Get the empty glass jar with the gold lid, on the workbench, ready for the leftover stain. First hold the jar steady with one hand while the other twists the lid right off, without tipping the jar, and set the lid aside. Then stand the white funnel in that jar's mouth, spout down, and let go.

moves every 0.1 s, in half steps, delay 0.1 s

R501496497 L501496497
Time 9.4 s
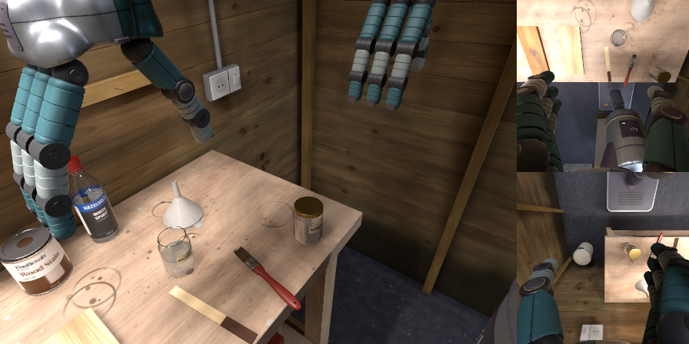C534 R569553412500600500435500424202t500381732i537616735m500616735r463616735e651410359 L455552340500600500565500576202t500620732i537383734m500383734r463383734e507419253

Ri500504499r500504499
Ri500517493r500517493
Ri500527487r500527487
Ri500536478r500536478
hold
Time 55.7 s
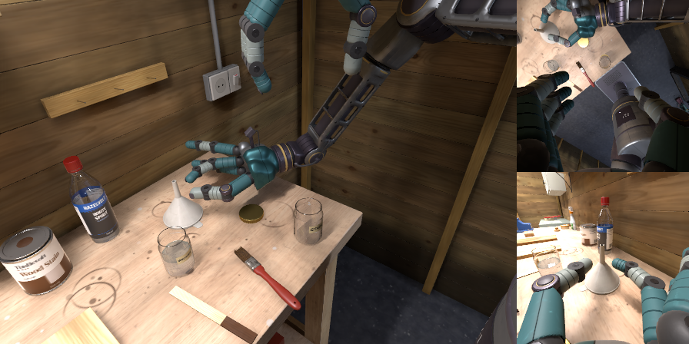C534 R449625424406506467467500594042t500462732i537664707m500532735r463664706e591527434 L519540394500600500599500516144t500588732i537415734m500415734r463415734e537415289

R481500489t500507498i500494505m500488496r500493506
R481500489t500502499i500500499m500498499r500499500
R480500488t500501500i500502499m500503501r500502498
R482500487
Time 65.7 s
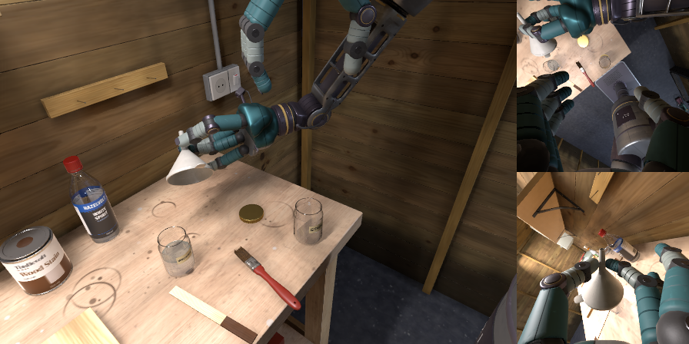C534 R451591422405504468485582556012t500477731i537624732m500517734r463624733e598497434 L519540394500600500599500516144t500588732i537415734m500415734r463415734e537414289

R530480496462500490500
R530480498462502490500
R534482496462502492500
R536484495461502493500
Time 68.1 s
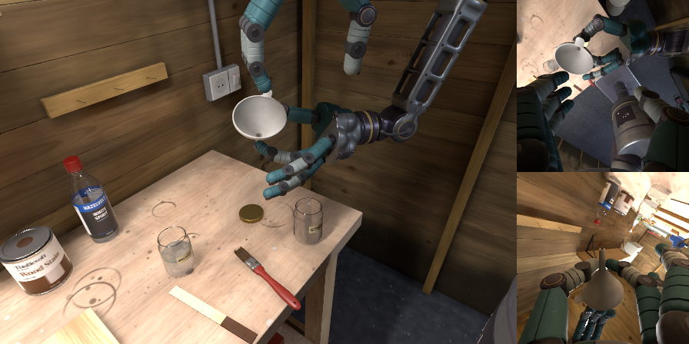C534 R498586412402495480516543411012t500477731i537624732m500517734r463624732e629489436 L519540394500600500599500516144t500588732i537415734m500415734r463415734e537415289

R546508475461502493500
R545508473463500494500
R542512472469500496500
R538516472474500497500
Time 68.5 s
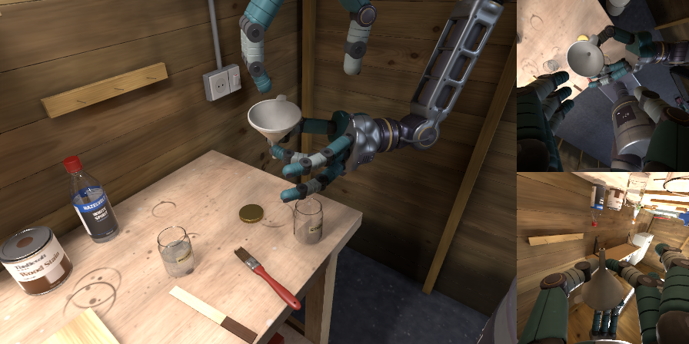C534 R508589407402495483516516403012t500477731i537624732m500517734r463624732e634491437 L519540394500600500599500516144t500588732i537415734m500415734r463415734e537415289

R536520473481500498500
R534520474488498499500
R534522474
R531524473
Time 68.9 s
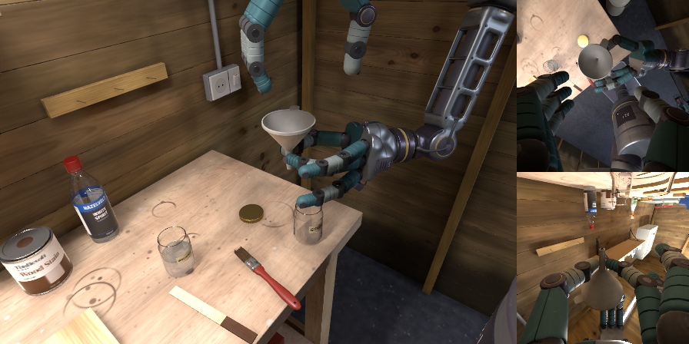C534 R515593403401494485515501401012t500477731i537624732m500517734r463624732e638495438 L519540394500600500599500516144t500588732i537415734m500415734r463415734e537415289

R529526472
R528526475
R524528477
R521528478
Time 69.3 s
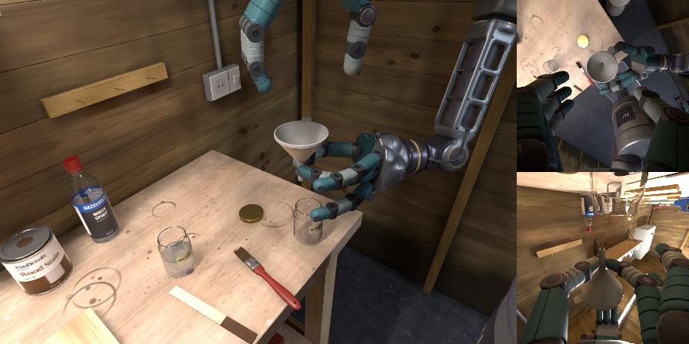C534 R521599398401494484516500401012t500477731i537624732m500517734r463624732e641501439 L519540394500600500599500516144t500588732i537415734m500415734r463415734e537415289

R516524483
R512520485
R507516487
R504514489
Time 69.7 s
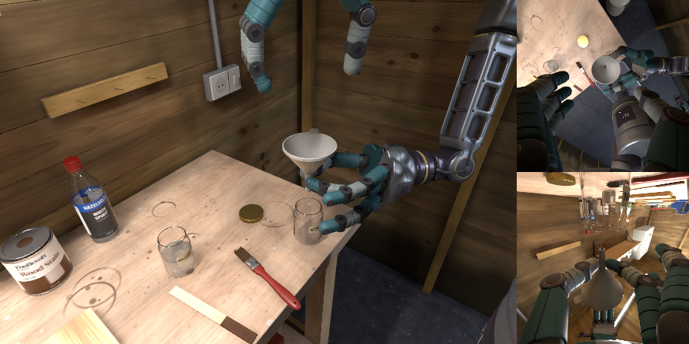C534 R525604395401494484516500401012t500477731i537624732m500517734r463624732e642508440 L519540394500600500599500516144t500588732i537415734m500415734r463415734e537415289

R501510493
R503504496
R501500497
R501498497
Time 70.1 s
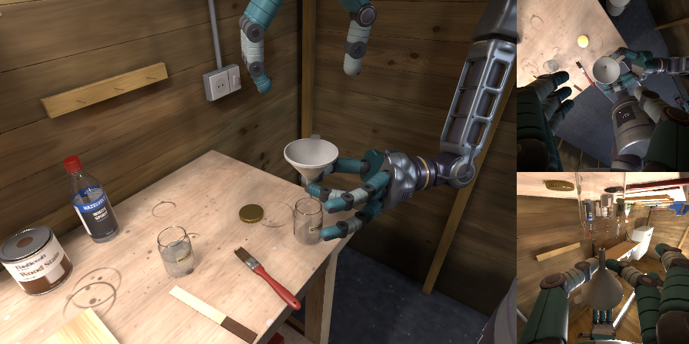C534 R525607394402494484516500401012t500477731i537624732m500517734r463624732e642511440 L519540394500600500599500516144t500588732i537415734m500415734r463415734e537415289

hold
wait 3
L500500496
L500504496
L501512497
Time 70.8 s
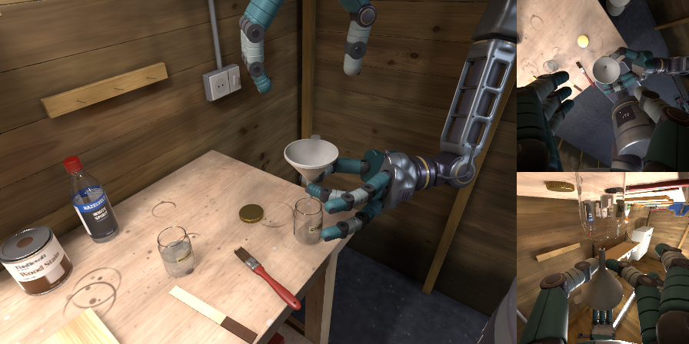C534 R525607394401494484516500401012t500477731i537624732m500517734r463624732e642510440 L519540393500600500599500516144t500588732i537415734m500415734r463415734e537415289

L503518496
L505526497
L505532497
L507540496
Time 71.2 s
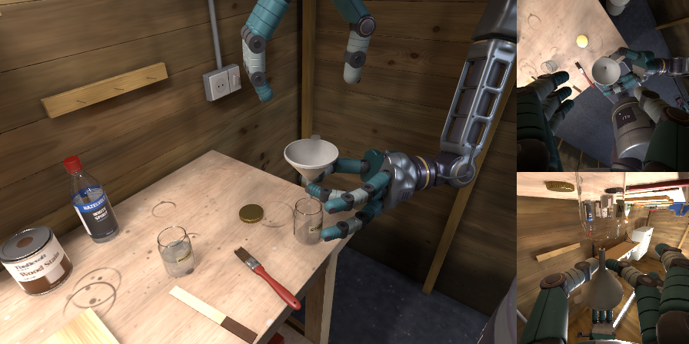C534 R525607394401494484516500401012t500477731i537624732m500517734r463624732e642510440 L520545394500600500599500516144t500588732i537415734m500415734r463415734e536416291

L507544496
L505546497
L505546497
Rt500512495m500486495 L504548496
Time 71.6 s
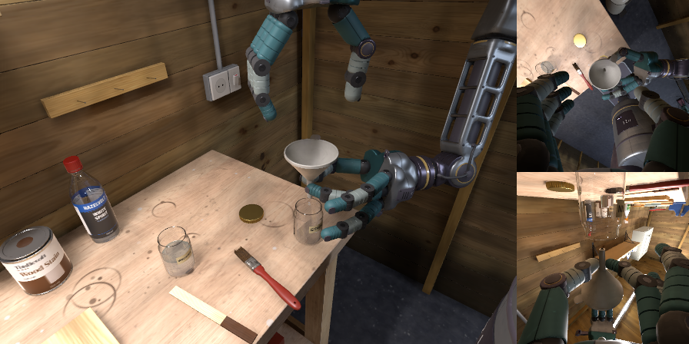C534 R525607394401494484516500401012t500477731i537624732m500517734r463624732e642510440 L521555394500600499599500516144t500588732i537415734m500415734r463415734e536417295

L504546496
L504548496
L504548496
L503546496
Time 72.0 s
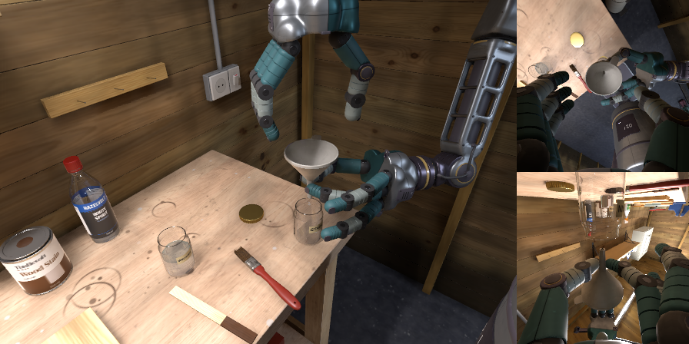C534 R525607394401494484516500401012t500477731i537624732m500518734r463624732e642510440 L522565394500600499599500516144t500588732i537415734m500415734r463415734e536420299

L503546496
L502546495
L500546496
L500544496e488518524
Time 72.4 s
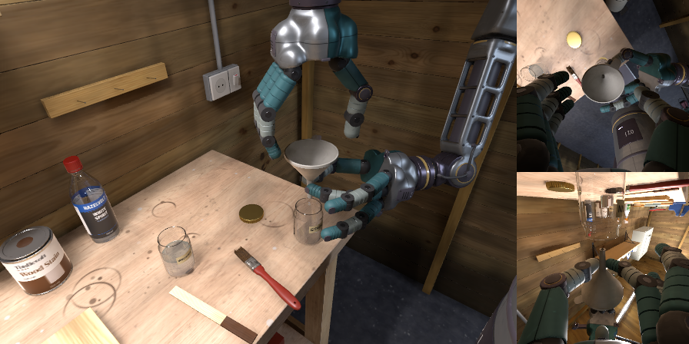C534 R525607394401494484516500401012t500477731i537624732m500518734r463624732e642510440 L522575394500600499599500516144t500588732i537415734m500415734r463415734e535422304

L501540497
L501532497
L503526496
L501518497
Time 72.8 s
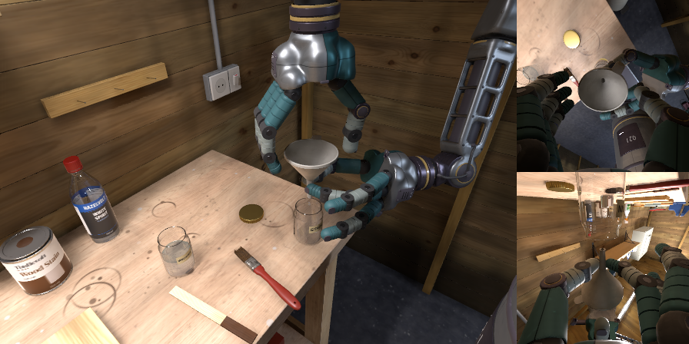C534 R525607394401494484516500401012t500477731i537624732m500518734r463624732e642510440 L522584394500600499599500516144t500588732i537415734m500415734r463415734e534425308

L500510496
hold
hold
L501496497
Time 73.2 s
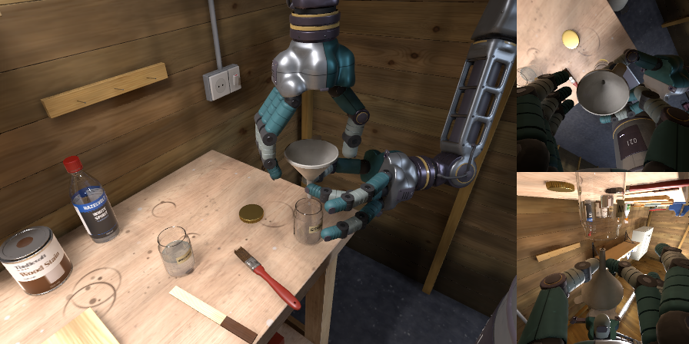C534 R525607394401494484516500401012t500477731i537624732m500518734r463624732e642510440 L522586394500600500599500516144t500588732i537415734m500415734r463415734e534426309

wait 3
Lt500494500i500504500m500504500r500504500
Lt500494501i500505501m500505501r500505501
Lt500494500i500505500m500505500r500505500
Lt500494500i500505500m500505500r500505500
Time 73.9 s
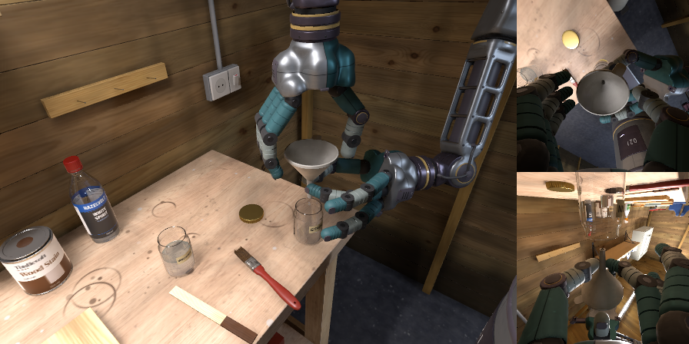C534 R525607394401494484516500401012t500477731i537624732m500518734r463624732e642510440 L523586394500600500599500516136t500583732i537419735m500419735r463419735e534426309

Lt500494500i500505500m500505500r500505500
Lt500494500i500505500m500505500r500505500
Lt500494500i500505500m500505500r500505500
Lt500494500i500505500m500505500r500505500
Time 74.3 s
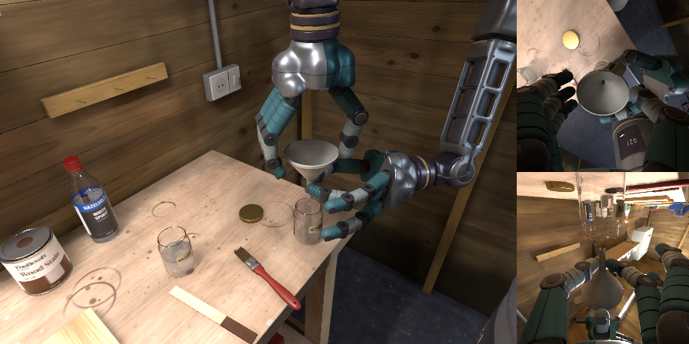C534 R525607394401494484516500401012t500477731i537624732m500518734r463624732e642510440 L523586394500600500599500516124t500577732i537424735m500424735r463424735e534426309

Lt500494500i500505500m500505500r500505500
Lt500494500i500505500m500505500r500505500
Lt500494500i500505500m500505500r500505500
Lt500493500i500505500m500505500r500505500
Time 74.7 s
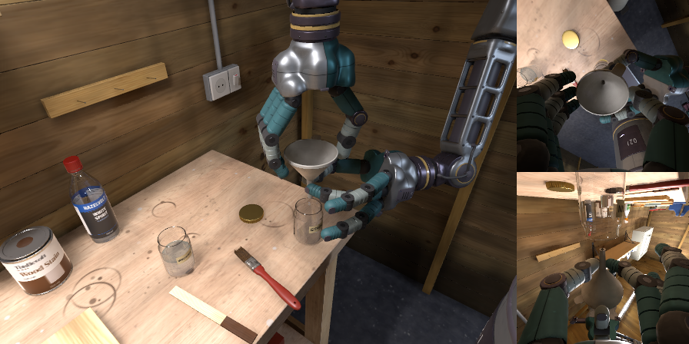C534 R525607394401494484516500401012t500477731i537624732m500518734r463624732e642510440 L523586394500600500599500516112t500570732i537430735m500430735r463430735e534426309

Lt500493500i500505500m500505500r500505500
Lt500493500i500505500m500505500r500505500
Lt500493500i500505500r500505500
Lt500493500i500505500r500505500
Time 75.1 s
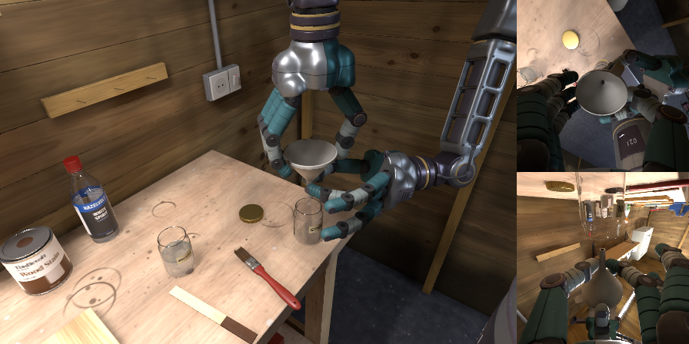C534 R525607394401494484516500401012t500477731i537624732m500518734r463624732e642510440 L523586394500600500599500516107t500566732i537436735m500431735r463436735e534426309

Li500505500r500505500
Lt500493500i500505500r500505500
Li500505500r500505500
hold
hold
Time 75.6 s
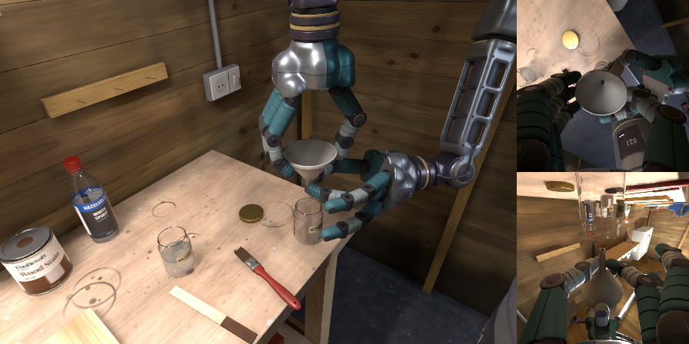C534 R525607394401494484516500401012t500477731i537624732m500518734r463624732e642510440 L523586394500600500599500516106t500565733i537443735m500431735r463441735e533426309

Lt500494500i500505500
hold
Li500503500
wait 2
Lt500495500
hold
Rt500506498m500492497
Rt500499500m500499500
Rm500501500
Rt500499500m500501500
Rt500498500m500502500
Rt500497500i500503499m500503500r500503499
Rt500491500i500518491m500511500r500518491
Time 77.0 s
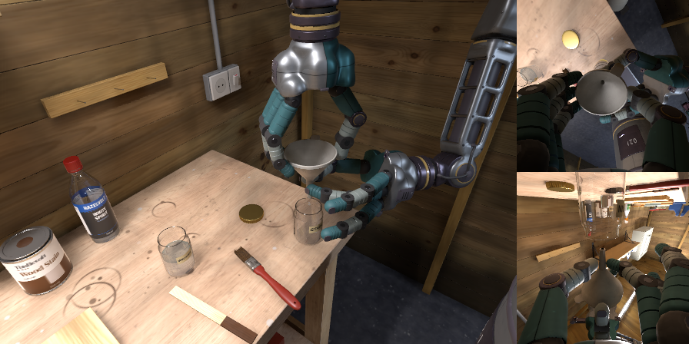C534 R525607394401494484516500401017t500475731i537624732m500520735r463624732e642510440 L523586394500600500599500516106t500566733i537444735m500432735r463442735e534426309

Rt500486500i500522488m500515499r500525486
Rt500482501i500522487m500518500r500524485
Rt500481500i500519487m500518500r500520486
Rt500481500i500515489m500518500r500515488
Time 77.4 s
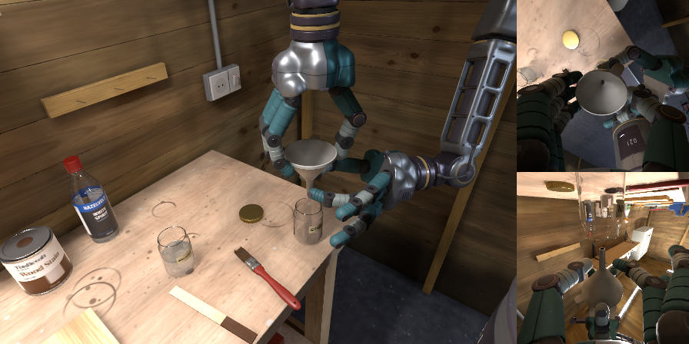C534 R525607394402494484516500401050t500459732i537648719m500538735r463650718e642510440 L523586394500600500599500516106t500566733i537444735m500432735r463442735e534426309

Rt500481500i500512491m500518500r500510492
Rt500481500i500508494m500518500r500505495
Rt500483500m500516500r500503498
Rt500490500r500501499
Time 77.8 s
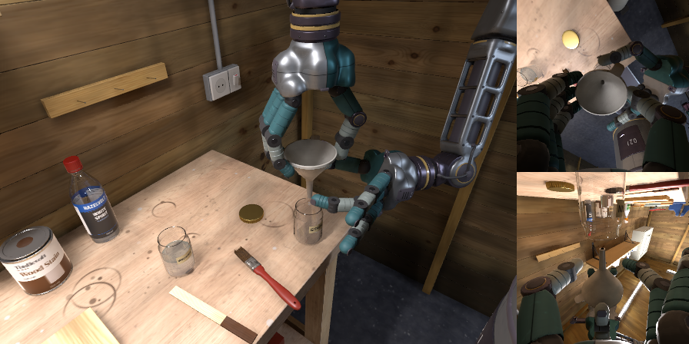C534 R525607394402494484516500401095t500437732i537664707m500560735r463662709e642510440 L523586394500600500599500516106t500566733i537444735m500432735r463442735e534426309

Rr500505495
Rr500503497
Rr500503497
Rr500505496
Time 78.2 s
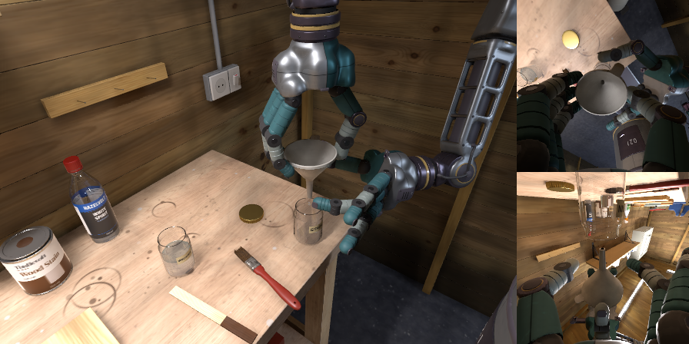C534 R525607394401494484516500401108t500430732i537663707m500567735r463661710e642510440 L523586394500600500599500516106t500566733i537444735m500432735r463442735e534426309

hold
Rr500502498
hold
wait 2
R503496496
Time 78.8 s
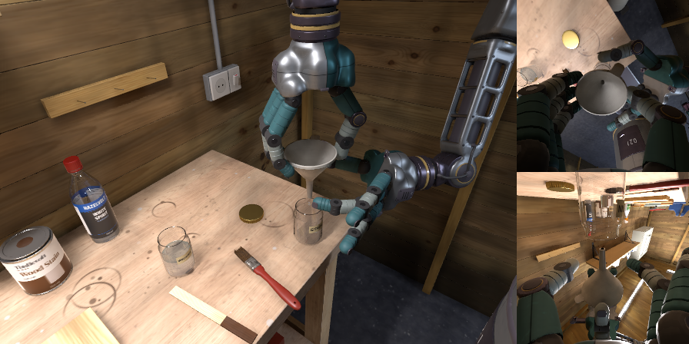C534 R525607394401494484516500401109t500430732i537663707m500567735r463664706e642510440 L523586394500600500599500516106t500566733i537444735m500432735r463442735e534426309

R505496497
R511496499
R516496501
R523496502
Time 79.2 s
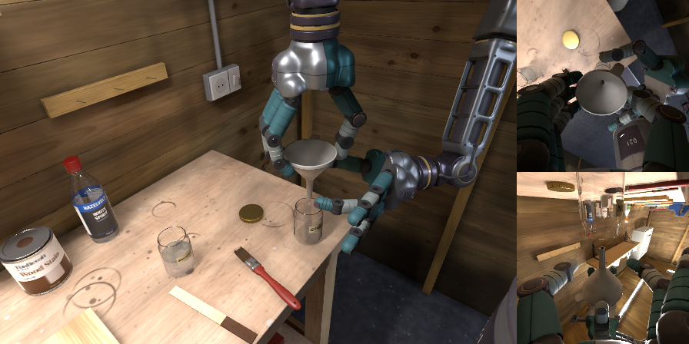C534 R527607394401494484516500401109t500430732i537663707m500567735r463664707e643510440 L523586394500600500599500516106t500566733i537444735m500432735r463442735e534426309

R530496503
R538498504i500501499
R543498505
R545498504
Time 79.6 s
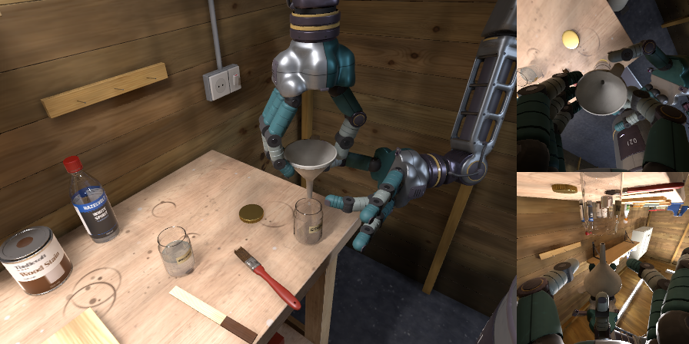C534 R533607395401495484516500401109t500430732i537663708m500567735r463664707e646508440 L523586394500600500599500516106t500566733i537444735m500432735r463442735e534426309

R543496505
R543496505
R544496507
R547496508
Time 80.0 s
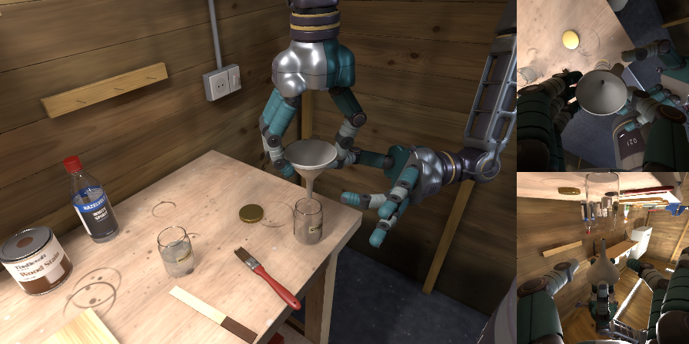C534 R542607397401495484516500401109t500430732i537663708m500567735r463664707e651507439 L523586394500600500599500516106t500566733i537444735m500432735r463442735e534426309

R547496508
R547496508
R545498509
R546496511
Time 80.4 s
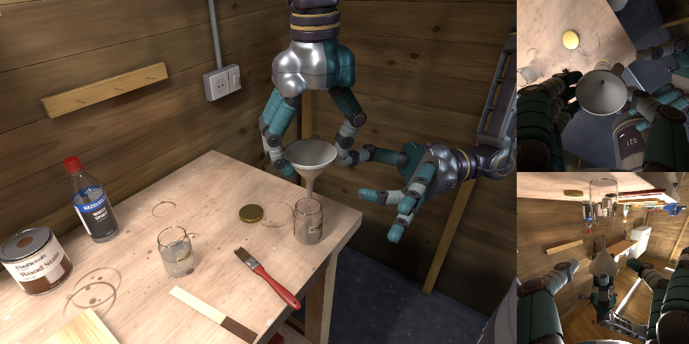C534 R552607399401495484516500401109t500430732i537663708m500567735r463664707e656505437 L523586394500600500599500516106t500566733i537444735m500432735r463442735e534426309

R545498513
R546498511
R542498508
R537498506
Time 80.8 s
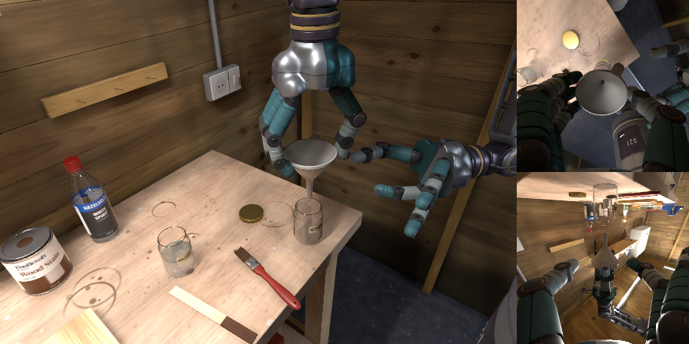C534 R561607402401495484516500401109t500430732i537663708m500567735r463664707e661503436 L523586394500600500599500516106t500566733i537444735m500432735r463442735e534426309

R530498507
R522496504
R514496502
R506496499
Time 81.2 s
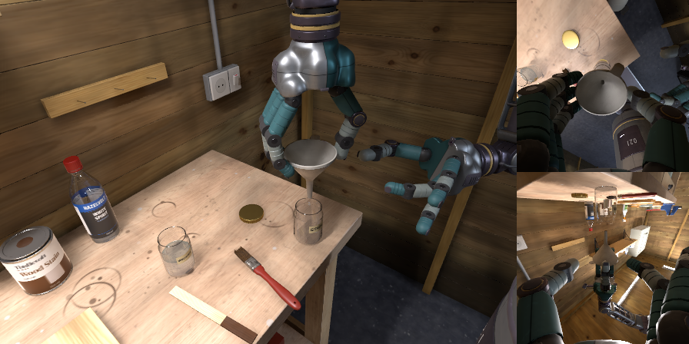C534 R567607404401494484516500401109t500430732i537663708m500567735r463664707e664503435 L523586394500600500599500516106t500566733i537444735m500432735r463442735e533426309

hold
hold
L500500496
R501496497 L498502496
L498508496
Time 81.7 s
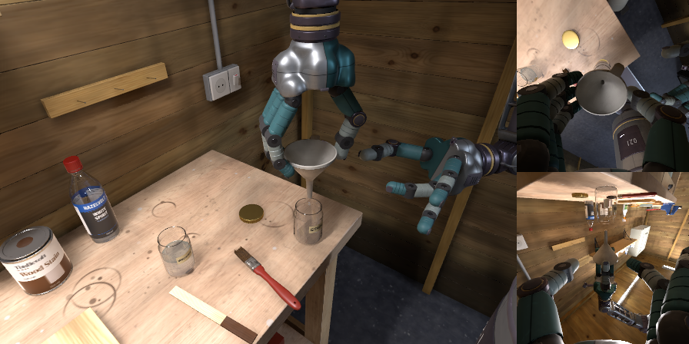C534 R567607404401494484516500401109t500430732i537663708m500567735r463664707e664503435 L523586394500600500599500516106t500566733i537444735m500432735r463442735e534426309

L501514497
L503522496
L501526497
L501528497
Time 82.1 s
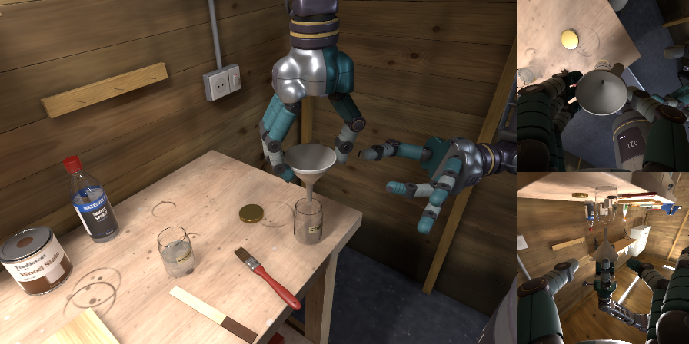C534 R567607404401494484516500401109t500430732i537663708m500567735r463664707e664503435 L523590394500600499599500516106t500566733i537444735m500432735r463442735e533428311

L501530497
L502530495
L502528495
L503528496
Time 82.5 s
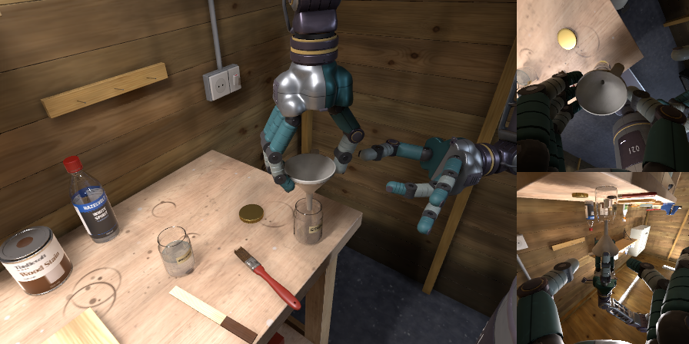C534 R567607404401494484516500401109t500430732i537663708m500567735r463664707e664503435 L523596394500600499599500516106t500566733i537444735m500432735r463442735e533431315

L502528495
L501530497
L499528498
L499530498
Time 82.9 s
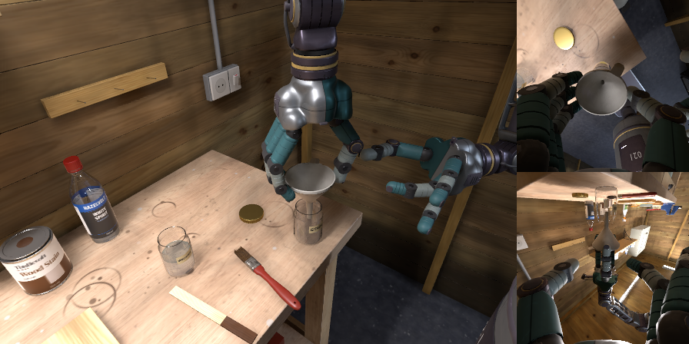C534 R567607404401494484516500401109t500430732i537663708m500567735r463664707e664503435 L523603394500600499599500516106t500566733i537444735m500432735r463442735e533433319

L499528498
L501522497
L501516497
L501508497
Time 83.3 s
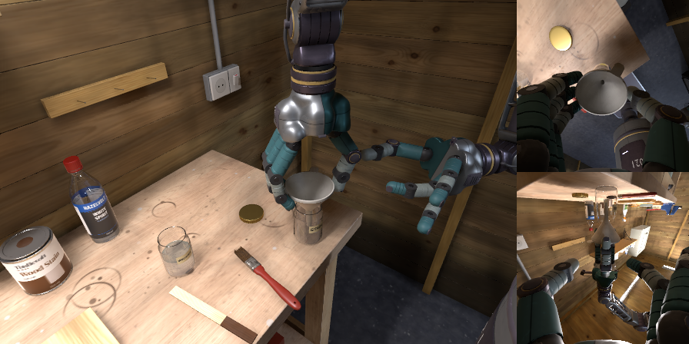C534 R567607404401494484516500401109t500430732i537663708m500567735r463664707e664503435 L523609394500600499599500516106t500566733i537444735m500432735r463442735e532437322

L501504497
hold
hold
hold
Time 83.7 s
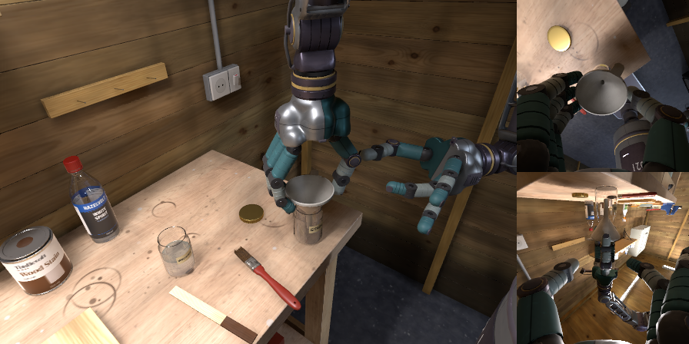C534 R567607404401494484516500401109t500430732i537663708m500567735r463664707e664503435 L523611394500600500599500516106t500566733i537444735m500432735r463442735e532438323

hold
L500498496
L500500496
L498502496
L499502498
L499502498
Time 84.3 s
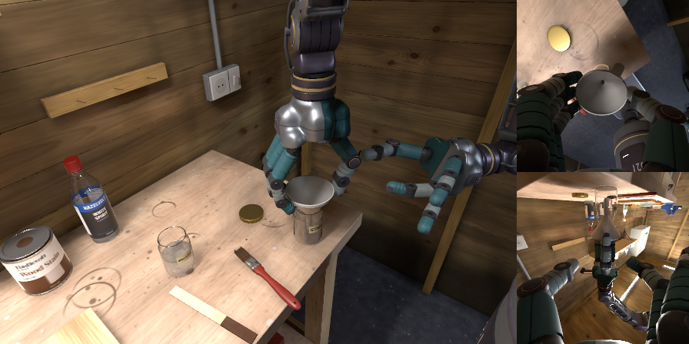C534 R567607404401494484516500401109t500430732i537663708m500567735r463664707e664503435 L523612394500600500599500516106t500566733i537444735m500432735r463442735e532438323

hold
L501500497
L500500496
L500500496
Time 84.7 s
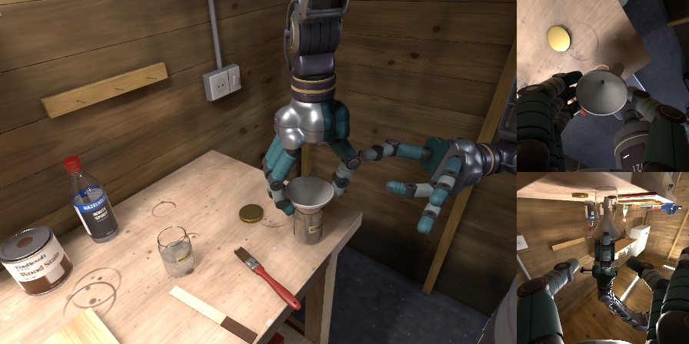C534 R567607404401494484516500401109t500430732i537663708m500567735r463664707e664503435 L523612394500600500599500516106t500566733i537444735m500432735r463442735e532438324

L498500496
hold
L501500497
L501500497r500502500
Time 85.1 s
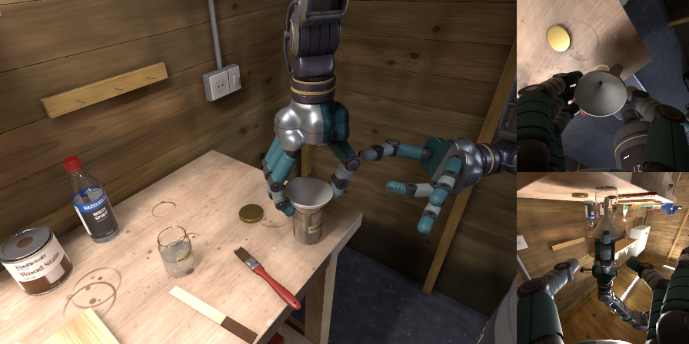C534 R567607404401494484516500401109t500430732i537663708m500567735r463664707e664503435 L523613394500600500599500516102t500564733i537446735m500434735r463443735e532439324

Lt500497500r500502500
Lt500497500m500503500r500503500
L501498497t500497500
Lr500503500
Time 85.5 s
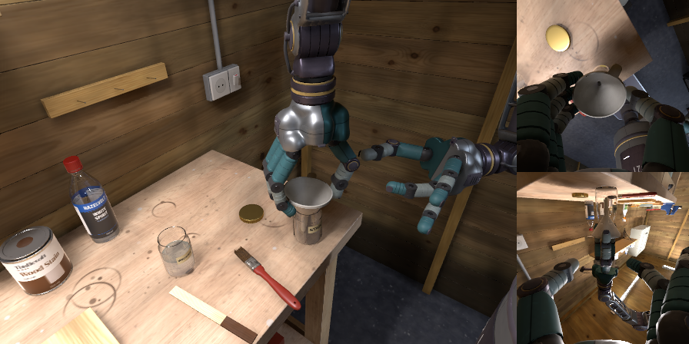C534 R567607404401494484516500401109t500430732i537663708m500567735r463664707e664503435 L523613394500600500599500516099t500563733i537446735m500435735r463445735e532439325

L500500496
hold
L500500496
hold
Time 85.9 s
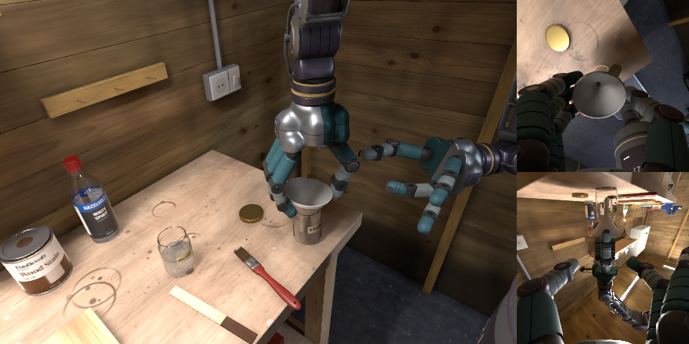C534 R567607404401494484516500401109t500430732i537663708m500567735r463664707e664503435 L523614394500600500599500516098t500562733i537446735m500436735r463446735e532439325

L501500497
Lm500502500r500502500
Lm500503500
Lr500502500
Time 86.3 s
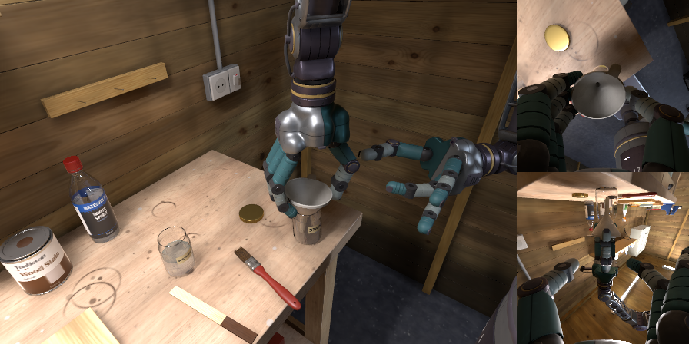C534 R567607404401494484516500401109t500430732i537663708m500567735r463664707e664503435 L523614394500600500599500516097t500562733i537446735m500437735r463447735e532440325

hold
Lm500503500r500503500
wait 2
L501498497
L501498497502500499500
L501498497503500496500
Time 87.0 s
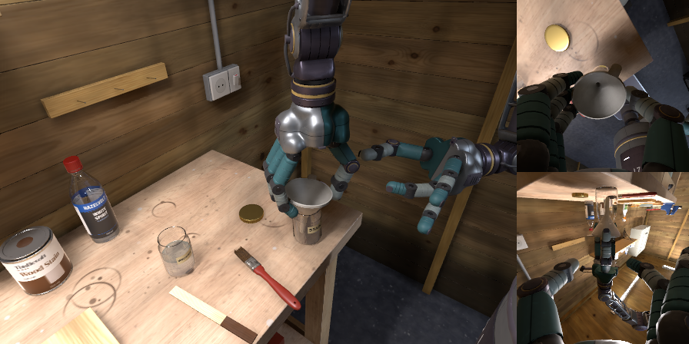C534 R567607404401494484516500401109t500430732i537663708m500567735r463664707e664503435 L523615394500600500599500516096t500562733i537446735m500438735r463449735e532440325

hold
L499498498502500495500
L501498497502500495500
L499498498504498494500
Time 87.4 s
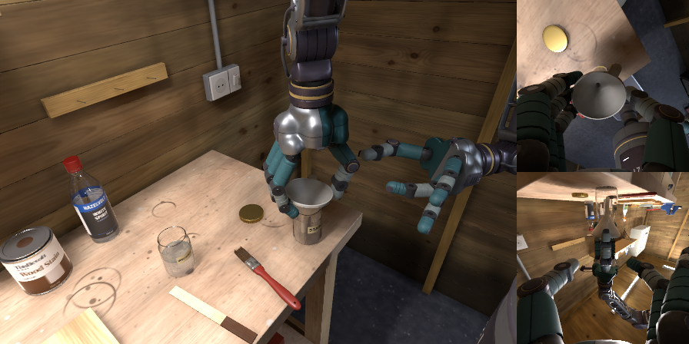C534 R567607404401494484516500401109t500430732i537663708m500567735r463664707e664503435 L523615394503600501599497516096t500562733i537446735m500438735r463449735e530440324

L499498498504500494500
L499498498504500494500m500503500r500502500
L499498498503500492500
L501498497503500492500
